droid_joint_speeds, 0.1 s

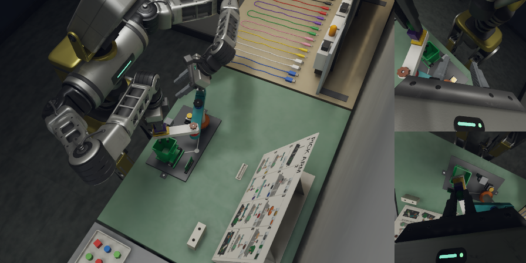R joints 117 27 -96 133 -68 78 68, 251 -59 224, 0 0 -100, -58 82 0, 17. L joints 80 52 -76 122 -47 84 -73, 239 92 228, -60 -43 -67, -58 81 0, 49. Torso joints 406. Base. Camera 739 -546 1231, -31 43 -85, 88 48 -7

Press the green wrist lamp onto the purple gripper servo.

[0.05, 0.02, 0.07, -0.02, 0.10, 0.05, -0.02, 0.99, 0.00, 0.00, 0.00, 0.02, 0.00, -0.01, 0.01, 0.55, 0.000, 0.000, 0.000, 0.00]
